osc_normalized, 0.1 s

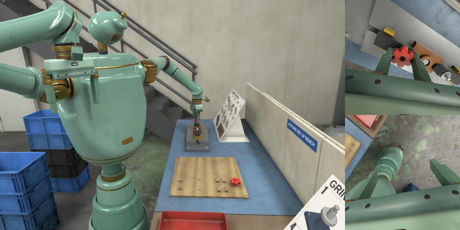R 328 -291 450, 0 0 -100, 0 -100 0, 110. L 62 673 92, 0 1 -100, 78 -62 -1, 40. Base. Camera 925 -584 588, -63 72 -28, 76 64 -4

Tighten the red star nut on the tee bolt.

[0.000, 0.000, 0.000, 0.000, 0.000, 0.000, -1.00, 0.000, -0.002, 0.000, 0.006, 0.001, -0.320, 0.45, 0.000, 0.000, 0.000]
